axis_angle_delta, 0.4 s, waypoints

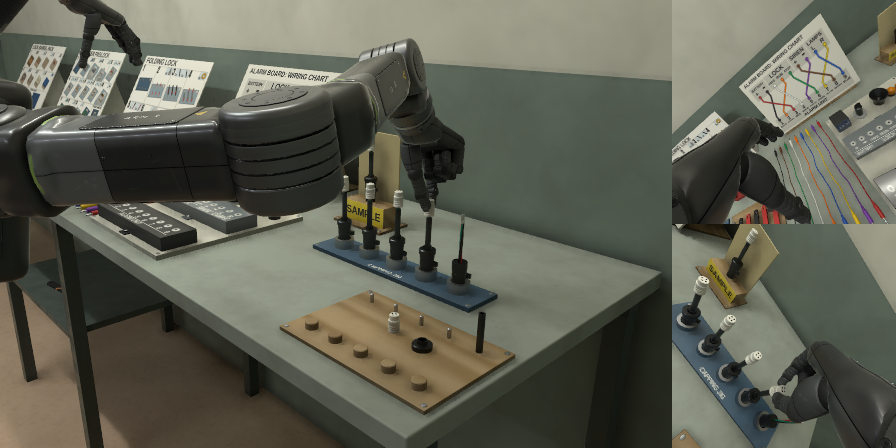R 586 -372 934, 6 -14 -99, 96 29 1, 2, tips 15 35 124, 16 58 125, 7 45 62, -10 43 56, -22 42 51. L 438 362 1104, 0 0 -100, -100 0 0, 96, tips 15 12 123, 21 -106 124, 4 -106 125, -13 -107 122, -28 -104 102. Base. Camera -113 -926 1197, 64 70 -32, 74 -68 0

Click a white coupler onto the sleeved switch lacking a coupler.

right position: -0.1 -0.1 -0.4; rotation: 0.54 0.84 -0.10 0.6; gripper: 0.0; thumb: 0.2 1.3 -0.4; index: 0.2 -1.4 -0.5; middle: 0.0 0.0 0.0; ring: 0.0 -0.1 0.0; little: 0.1 0.0 0.0
left position: 0.0 -0.1 0.0
base: 0.0 0.0 0.0
